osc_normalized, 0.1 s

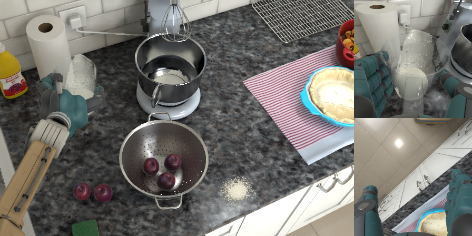R 662 -241 198, 0 0 -100, 0 100 0, 156, tips 0 -96 181, 43 93 184, 14 93 184, -14 93 184, -43 93 184. L 599 667 154, 85 23 -47, 30 -95 8, 101, tips 0 64 180, 43 -63 184, 14 -63 184, -14 -62 184, -43 -62 184. Camera -59 210 1136, 56 13 -81, 32 -95 7

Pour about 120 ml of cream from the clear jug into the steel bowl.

[0.000, 0.000, 0.000, 0.000, 0.000, 0.000, -1.00, 0.000, 0.000, 0.000, 0.000, 0.000, 0.000, 0.000, 0.000, 0.000, 0.000, 0.000, 0.000, 0.000, 0.000, 0.000, -0.020, 0.063, -0.037, 0.007, -0.026, 0.095, -0.10, 0.000, 0.000, 0.000, 0.000, 0.000, 0.000, 0.000, 0.000, 0.000, 0.000, 0.000, 0.000, 0.000, 0.000, 0.000]
